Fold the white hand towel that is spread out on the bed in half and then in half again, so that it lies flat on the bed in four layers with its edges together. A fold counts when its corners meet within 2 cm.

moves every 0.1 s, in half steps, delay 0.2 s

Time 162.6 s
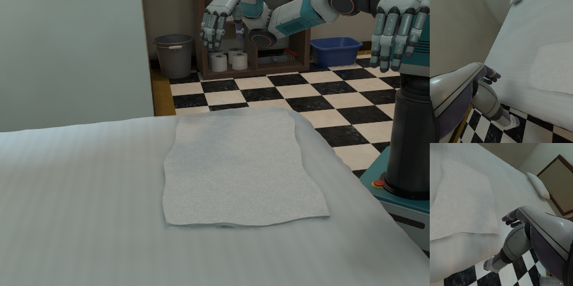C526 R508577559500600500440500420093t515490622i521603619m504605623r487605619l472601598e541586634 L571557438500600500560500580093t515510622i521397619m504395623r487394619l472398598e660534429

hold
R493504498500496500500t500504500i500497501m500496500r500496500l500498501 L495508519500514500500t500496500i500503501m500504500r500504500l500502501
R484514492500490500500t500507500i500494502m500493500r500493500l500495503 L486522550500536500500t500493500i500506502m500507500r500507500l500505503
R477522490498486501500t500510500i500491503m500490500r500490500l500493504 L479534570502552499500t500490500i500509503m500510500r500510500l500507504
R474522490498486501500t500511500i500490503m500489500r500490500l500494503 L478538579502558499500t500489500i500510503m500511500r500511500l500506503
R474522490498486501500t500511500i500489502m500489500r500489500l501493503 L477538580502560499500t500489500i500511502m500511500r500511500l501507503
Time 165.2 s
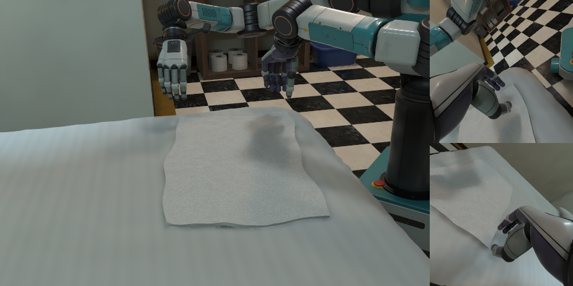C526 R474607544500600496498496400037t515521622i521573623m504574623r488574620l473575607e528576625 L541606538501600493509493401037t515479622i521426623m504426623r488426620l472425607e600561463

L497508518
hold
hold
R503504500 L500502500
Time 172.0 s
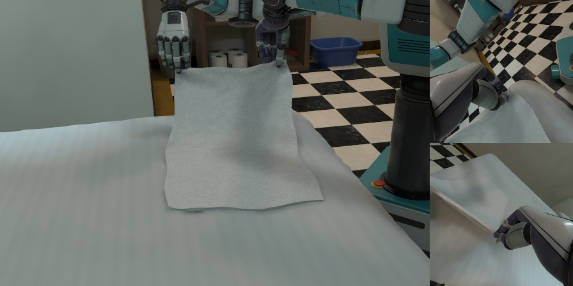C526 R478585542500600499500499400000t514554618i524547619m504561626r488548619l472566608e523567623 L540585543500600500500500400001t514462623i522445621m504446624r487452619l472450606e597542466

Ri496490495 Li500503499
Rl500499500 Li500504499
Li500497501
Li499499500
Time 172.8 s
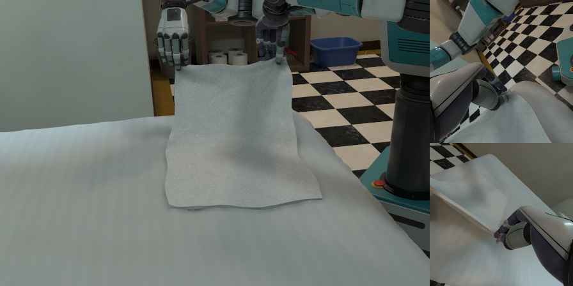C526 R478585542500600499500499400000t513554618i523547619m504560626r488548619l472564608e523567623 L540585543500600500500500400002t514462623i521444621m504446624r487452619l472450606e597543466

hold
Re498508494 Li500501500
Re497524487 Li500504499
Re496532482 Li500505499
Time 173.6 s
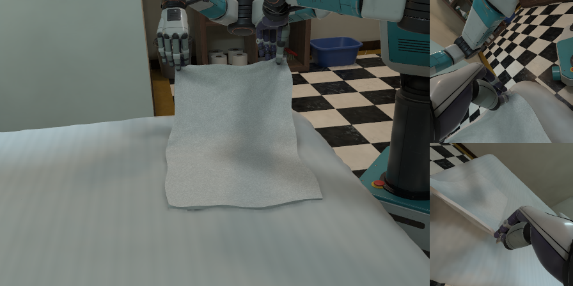C526 R478585542500600499500499400000t513554618i523547619m504560626r488548619l472564608e522573620 L539585543500600500500500400002t514462623i521444621m504446624r487452619l472450606e597543466

Re495540465 Li500503499
R500496500e495534465 L502498499i500505499
R500482477e484502470 L501482476500496500500i500505498e512478486
R499464444e469462474 L500462449503492500500i500505498e526462469
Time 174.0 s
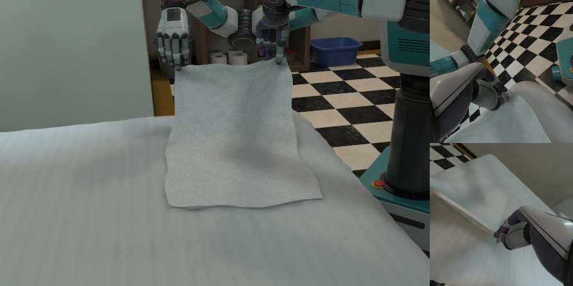C526 R478585542500600499500499400000t513554618i523547619m504560626r488548619l472564608e521583612 L540585543500600500500500400001t514462623i522446621m504446624r487452619l472450606e597543466

R500452423501500502500e462442469 L500454426506488501500t502487495i499505498m500504498e538470457
R500454416e462444456 L499456419506488501500t503476489i498510496m500508496
R497462410e465466436 L500462410504486499500t505467483i498515494m501510495
R497470403 L499468406504486499500t506467482i498516493m501510495
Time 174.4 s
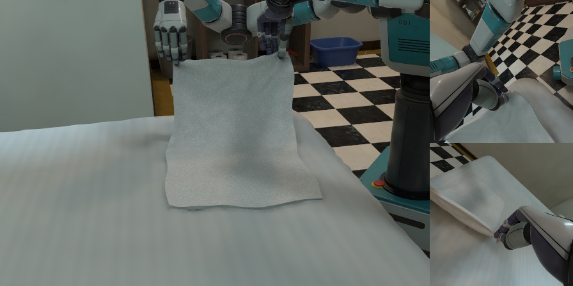C526 R478578529500600501501501400000t513554618i523547619m504560626r488548619l472564608e516576607 L539577531499600502507502400000t514462623i522447620m504446624r487452619l472450606e602537460

R499476396 L498476402506486501500
R501482395 L500484400506484501500
R499496396 L502498399506484501500t506468482i496515493m501512495
R499510399 L500512400506486501500
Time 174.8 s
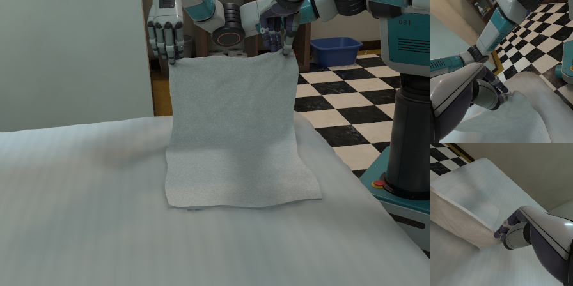C526 R477572508500600500501500400000t513554618i523547619m504560626r488548619l472564608e509572589 L539571510499600507518507402000t513460622i524449620m503446623r487452619l472450606e612537450

R497526403 L498526402506484501500m502512495
R498540407498498501500 L499538406504484502500t506468483
R499550412 L500548410504486502500e533532477
R498556414 L500556413504488502500m502512494e528532480
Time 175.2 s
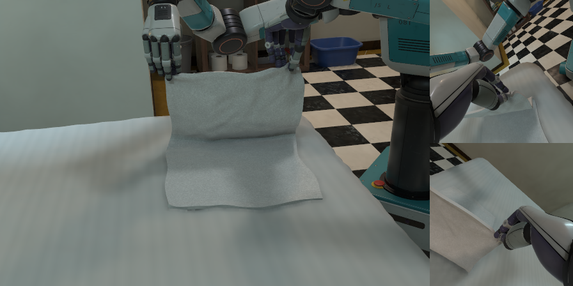C526 R477577483501600500501500400000t513554618i523547619m504560626r488548619l472564608e508573565 L539576486496599511531512406000t513459622i524449620m503447624r487452620l472450606e622545441

R499560419 L500560416504488502500t506468482i495515493
R499566422 L501566420504488502500m502513494
R498570427 L501570428503488500500
R498576433 L501576430503488500500i495516493
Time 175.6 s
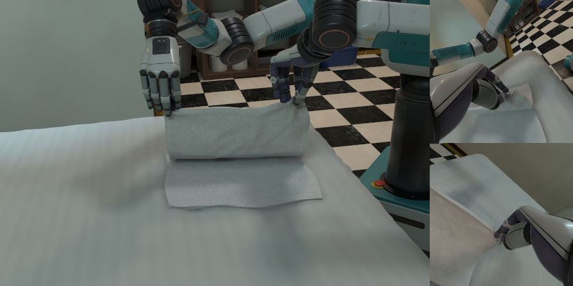C526 R476590465501600500502500400000t513554618i523547619m504560626r488548619l472564608e511577551 L538590468494599515539516409000t513458622i524449620m501447624r487451620l472450606e628554438

R497578436 L500578433502490503500e508538501
R499578437501500502500 L500578436502490503500t507468482e502534503
R499568444 L501568443501490502500
R499558450 L500560452501492502500
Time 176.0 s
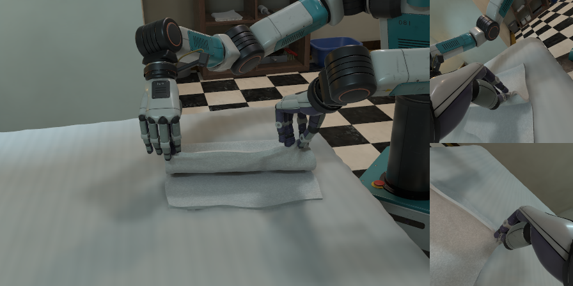C526 R476605452501600500502500400000t513554618i523547619m504560626r488548619l472564608e515579542 L538605454491598517545519413000t513458622i523449620m501447624r487451620l472450606e629561437

R497540461 L500542462501494502500
R500530472 L500530472500494500500
R500518484 L500516484
hold
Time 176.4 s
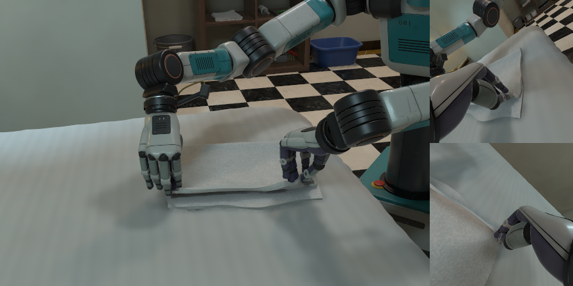C526 R476618441500600501502501400000t513554618i523547619m504560626r488548619l472564608e521577529 L538618444490598518550521416000t512458622i523449620m501447624r487450620l472450606e627568440

R500498500 L500498500500500500500
R500498500 L500498500
hold
R500498500m501484493
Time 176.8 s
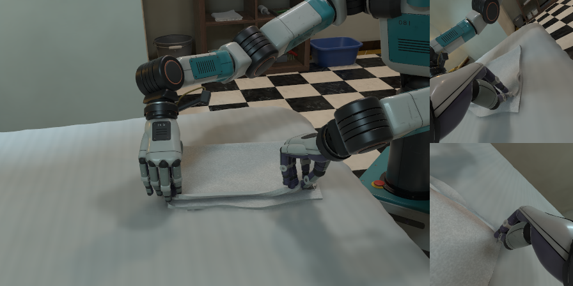C526 R476619441500600501502501400000t513554618i523547619m504560626r488548619l472564608e522577528 L538618443490598518550521416000t512458622i523449620m501447624r487450620l472450606e627569440

R500498497t504513492i497495498m500488494r499504501l500502500 L502496499t506475487i497510496m503508496r500497500l499496501
R499496496t502490501i498509502m500504498r499516502l500508500 L500496497t504497496i498495501m502493499r499486501l497485502
R499496496t502471504i499525504m500514497r499525501l500513500 L501496494t503520500i500478503m502480499r499475500l499476502
R499496496t502464505i500525504m501516498r499526500l501511499 L501496494t503525500i499478503m501478499r500477499l501476500
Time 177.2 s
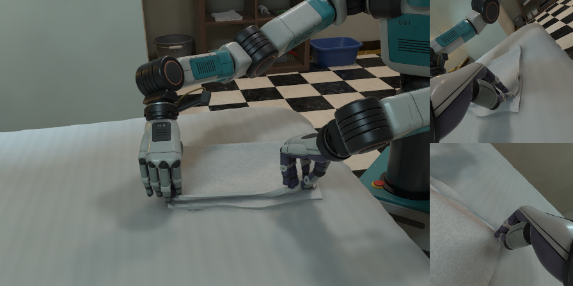C526 R476619440500600501502501400000t513554618i523548619m503561626r487550620l472565608e522577528 L538618443490598518550521416000t512458622i523449620m501446624r487448620l472448606e627569440

R501494494t503467504i501527503m500514499r501518499l501507499 L499494493t502526500i498480501m502482498r502485498l503486499
R501492492t501484500i499512499r501508499l500504499 L499494493t500512499i498488499m501491499r501493499l502491499
R501490492t500495500m500502500r501502499 L501490494t500503500i499495499m501497500
R501484494t500499500i499501500 L501484494
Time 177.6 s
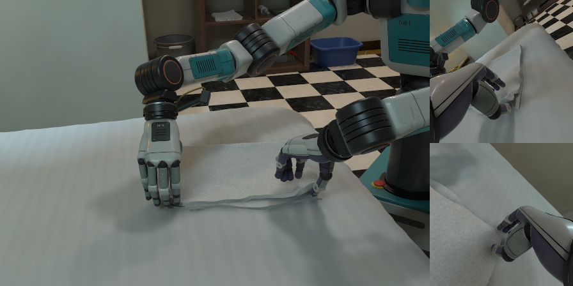C526 R476618439500600501502501400042t515520622i522575623m504577623r487578620l473578607e522575526 L538618441490598518550521416043t515482622i521425624m503423623r487424620l472423607e626568440

R498470497 L500470497497500500500
R494456499 L500456500493500498500
R484448500 L500446500491500495500e504458492
R470444501 L500446503487500493500
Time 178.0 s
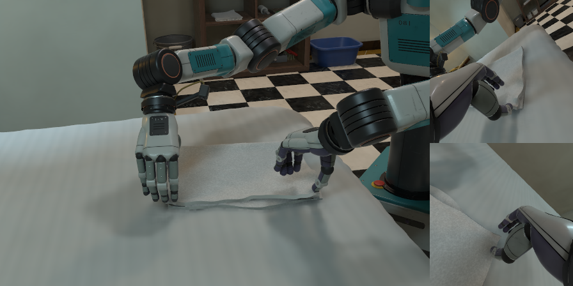C526 R475612437500600501502501400046t515517622i521578623m504578623r487579620l472580607e522571524 L538611440490598515551518416046t515483622i520422623m504421623r487422620l472419607e626565439

R477460500498500501500 L500462503489500493500
R490482500 L501484502
R496500501500500500500
hold
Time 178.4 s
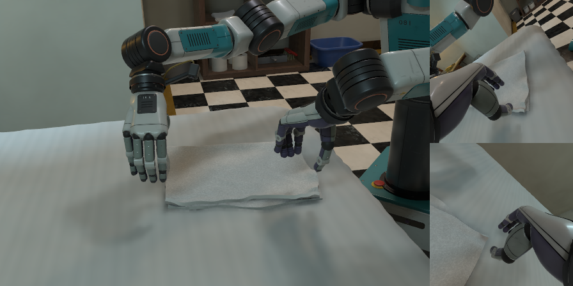C526 R471605438500600500502500400046t515517622i521578623m504578623r487579620l472580607e523560519 L538604440495599509551510415046t515483622i520422623m504421623r487422620l472419607e626558439

hold
hold
hold
hold
hold
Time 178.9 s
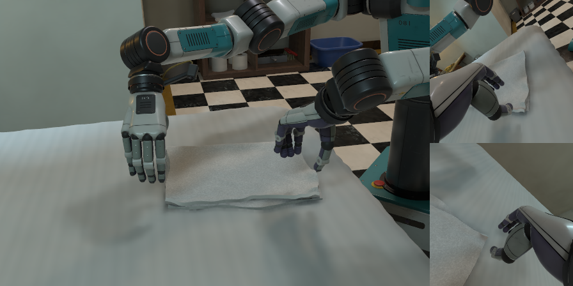C526 R471604438500600500502500400046t515517622i521578623m504578623r487579620l472580607e524559519 L538604440495599509551511415046t515483622i520422623m504421623r487422620l472419607e626558439

hold
R521494514500486500500 L502496499500490500500
R541492529502472499500 L503494498500482500500
R551494539503466500500 L505494496498478501500
R567492546503456500500 L506494495498472501500
R583492559504446499500 L509494495500464500500
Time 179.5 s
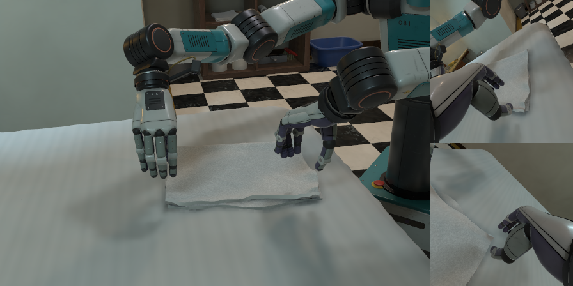C526 R476604441500600501515501401046t515517622i521578623m504578623r487579620l472580607e521566524 L539603439494599508559510420046t515483622i520422623m504421623r487422620l472419607e629558437

R591494566506440501500 L509494495500460500500e552486479
R591496566506438501500 L508496494500460500500e549482481
R589498564506438501500 L508496494500460500500e542482485
R585502562504438502500 L508500494500460500500e538480487
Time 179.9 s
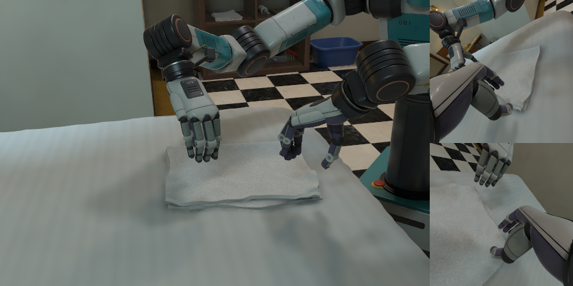C526 R494602454497600503553504415046t515517622i521578623m504578623r487579620l472580607e518578536 L540602438492600506578510438046t515483622i520422623m504421623r487422620l472419607e639557433

R587498561504438502500e488510540 L508496494500460500500
R589498564504438502500e477490549 L508498494500460500500
R592498567504440502500e472478555 L509500495500460500500
R597500571503442500500e476478553 L509500495498462501500
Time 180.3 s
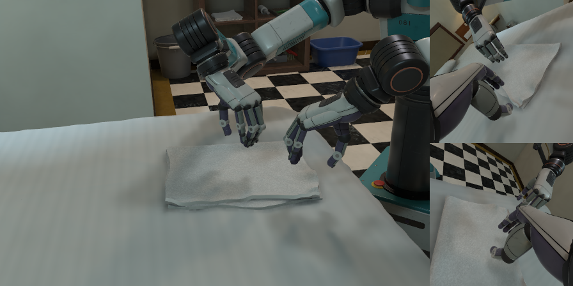C526 R515602469492600503588509452046t515517622i521578623m504578623r487579620l472580607e515583547 L542603436491600503594509468046t515483622i520422623m504421623r487422620l472419607e649550429

R597514571503448500500e488498546 L508512494500468500500
R595526568503456500500e496508539 L508524494501472502500
R582530558503466500500e496502537 L506530495500478500500
R562526545502476499500e497502528 L505526496500484500500
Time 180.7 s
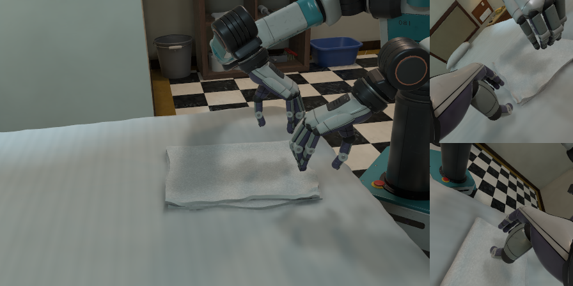C526 R535605484488599500599511489046t515517622i521578623m504578623r487579620l472580607e512582558 L544605435490600500599510493046t515483622i520422623m504421623r487422620l472419607e652545429

R536518525502486499500 L503516498500490500500
R513508510
hold
hold
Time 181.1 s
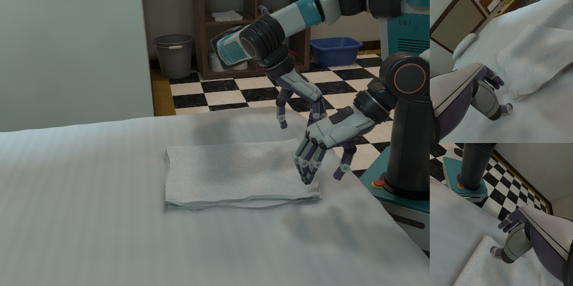C526 R544609490488599500599512501046t515517622i521578623m504578623r487579620l472580607e511582561 L544610434490600500600510501046t515483622i520422623m504421623r487422620l472419607e652545429

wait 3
L501498502
hold
hold
R500516500 L501516514
R500534500 L500534528
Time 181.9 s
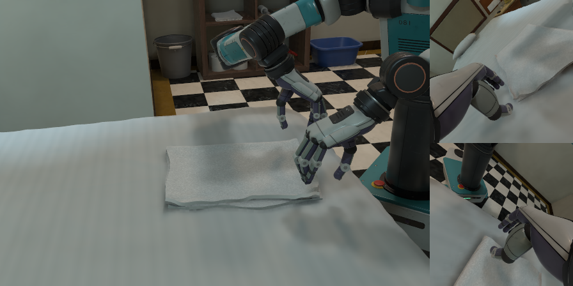C526 R544609490489599500599511501046t515517622i521578623m504578623r487579620l472580607e511582561 L544609434490600500600510501046t515483622i520422623m504421623r487422620l472419607e653545429

R497542500499500498500 L501542533
R497538500 L501538530
R500530500 L499530518500498500500
R501524502 L499524506
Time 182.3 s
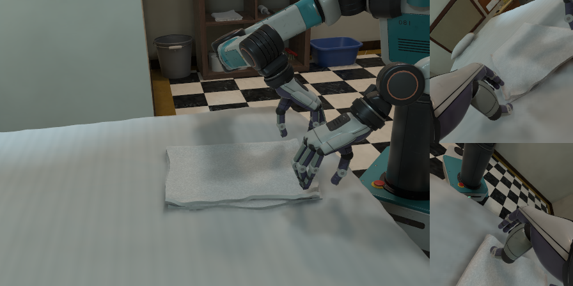C526 R543616490489599500599511501046t515517622i521578623m504578623r487579620l472580607e512585563 L544616440490600500600510501046t515483622i520422623m504421623r487422620l472419607e651549429

R501516502 L500516500500500500500e496504501
R500512500 L501514502e496500501
R500508500
hold
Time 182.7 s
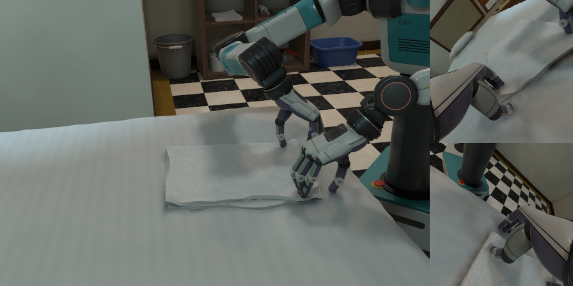C526 R543621490489599500599511501046t515517622i521578623m504578623r487579620l472580607e513587564 L544621441490600500600510502046t515483622i520422623m504421623r487422620l472419607e650550429

Rm500501500 L500506500i501500500m500501500
hold
Rt500502500i500497500m500499500r500498500l500498500 Lt500497500i501502500m500503500r500502500l500502500
R497504500502500503500t500505500i500493500m500496501r500495500l500495501 L500506500t500495500i500505500m500506500r500505500l500505501
Rr500495500l500496501 L497506500501500502500r500505500l500504501
R494504499501500504500t500505500i500493500m500496500r500495500l500496501 Li500504500m500506500r500505500
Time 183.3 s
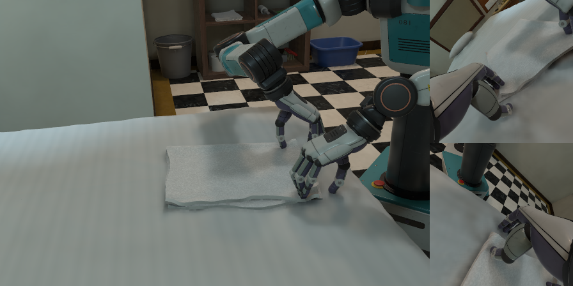C526 R543622490490599499599510501046t515517622i521578623m504577622r487578620l472579607e513587564 L544621441491600500600509502046t515483622i521422623m504422623r487422620l472420607e650550429

R493506501t500505500i500493500m500495500r500495500l500494500 L497506500t500496500i500504500m500506499r500506500l500504500
R493506501501500504500t500505500i500493500m500494500r500495500 L497506500t500496500i500504500m500507499r500506500l500505500
R494506502501500504500t500505500i500492499r500495500l500496500 L496506501500500503500t500495500i500504500m500506499r500506500l500505500
R494504502501500504500t500505500i500493499m500495500r500495500l500495500 L496506501t500495500i500504500m500506500r500506500l500506500
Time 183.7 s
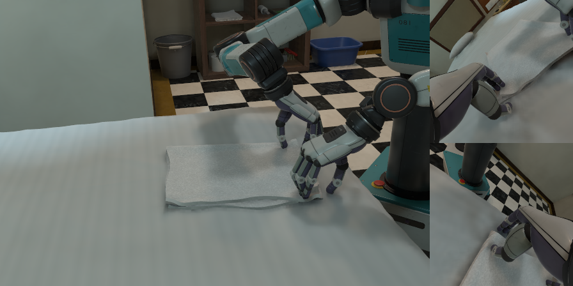C526 R543621490488599500599512501035t515521622i521569623m504575623r487572620l472573608e513587563 L544621441490599500599510502038t515480622i521427623m504427623r487428620l472425608e649550429

R493504501501500504500t500506499i500495499m500496500r500495500l500494500 L497506500t500495500i500504500m500505500r500506500l500507500
R493504501499500506500t500506499m500496500r500495500l500494500 L497506500500500503500t500495500i500504500m500505500r500506500l500506500
R496504501501500507500t500506499i500497499m500496500r500494500l500495500 L497506500t500494500i500505500m500506500r500506500l500505500
R496504501t500505500i500499500m500497501r500494500l500496500 L497506500500500503500t500494500i500505500m500506500r500506500l500504500
